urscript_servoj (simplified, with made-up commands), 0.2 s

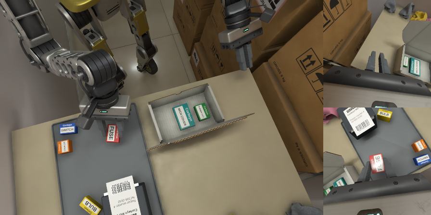R joints 18 15 -10 113 -7 -109 50, 462 -298 125, 35 -35 -87, -70 -71 1, 35. L joints 30 26 -37 101 17 -63 29, 576 135 133, 75 -18 -64, -23 -97 0, 11. Torso joints 467. Base. Camera 607 -250 642, -20 19 -96, 67 74 1
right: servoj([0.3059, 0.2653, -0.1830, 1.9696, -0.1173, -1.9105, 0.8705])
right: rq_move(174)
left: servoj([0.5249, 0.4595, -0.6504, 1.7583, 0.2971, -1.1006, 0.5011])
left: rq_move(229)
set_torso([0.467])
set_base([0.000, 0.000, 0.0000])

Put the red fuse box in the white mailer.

right: servoj([0.3377, 0.2046, -0.2794, 1.9286, -0.1331, -1.8728, 0.8567])
right: rq_move(188)
set_base([0.000, 0.000, -0.0001])
